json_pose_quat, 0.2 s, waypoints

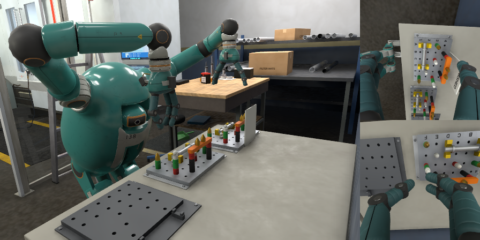R 456 -200 182, 1 0 -100, 1 100 0, 18, tips 0 -18 146, 12 18 146, -12 18 147. L 417 333 226, 0 0 -100, 100 -1 0, 126, tips 0 75 145, 12 -74 147, -12 -74 147. Base. Camera 908 -757 390, -56 78 -27, 82 57 -4
{"right": {"position": [0.456, -0.200, 0.182], "rotation": [0.005, 0.004, 1.000, 0.002], "gripper": 0.018, "thumb": [0.000, -0.018, 0.146], "index": [0.012, 0.018, 0.146], "middle": [-0.012, 0.018, 0.147]}, "left": {"position": [0.417, 0.333, 0.226], "rotation": [0.002, 0.711, 0.703, 0.000], "gripper": 0.126, "thumb": [0.000, 0.075, 0.145], "index": [0.012, -0.074, 0.147], "middle": [-0.012, -0.074, 0.147]}, "base": [0.000, 0.000, 0.000]}

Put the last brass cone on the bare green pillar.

{"right": {"position": [0.453, -0.248, 0.185], "rotation": [0.006, 0.002, 1.000, 0.005], "gripper": 0.019, "thumb": [0.000, -0.017, 0.146], "index": [0.012, 0.017, 0.146]}, "left": {"position": [0.416, 0.333, 0.227], "rotation": [0.000, 0.716, 0.698, 0.001]}}
